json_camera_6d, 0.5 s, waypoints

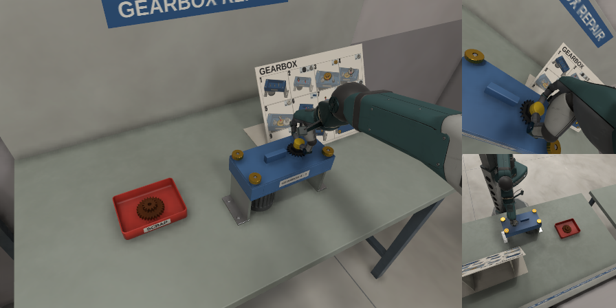R 178 -23 798, -3 72 69, -24 -68 69, 11, tips 17 28 107, 19 64 108, 6 45 63. Base. Camera 699, 3 -73 -69
{"arm": {"position": [0.178, -0.023, 0.798], "rotation": [-0.970, 0.147, -0.192, -0.240, -0.678, 0.695], "gripper": 0.011, "thumb": [0.017, 0.028, 0.107], "index": [0.019, 0.064, 0.108], "middle": [0.006, 0.045, 0.063]}, "base": [0.000, 0.000, 0.000]}

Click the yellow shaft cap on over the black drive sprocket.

{"arm": {"position": [0.178, -0.023, 0.798], "rotation": [-0.970, 0.146, -0.192, -0.240, -0.679, 0.694], "gripper": 0.022, "thumb": [0.015, 0.019, 0.108], "index": [0.017, 0.074, 0.108], "middle": [0.006, 0.044, 0.065]}, "base": [0.000, 0.000, 0.000]}
